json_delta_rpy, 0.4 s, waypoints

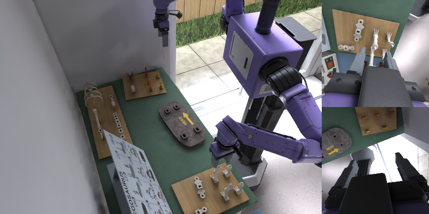R 429 -290 1115, 0 0 -100, 0 -100 0, 94. L 362 405 975, 0 0 -100, -99 -17 0, 46. Base. Camera 661 829 1822, -12 -67 -74, -98 22 -4

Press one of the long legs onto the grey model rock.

{"right": {"position": {"x": -0.3, "y": -0.3, "z": -0.4}}, "left": {"position": {"x": 0.0, "y": 0.1, "z": -3.2}, "rotation": {"roll": 0.2, "pitch": -0.4, "yaw": 0.0}, "grip": 0.48}}
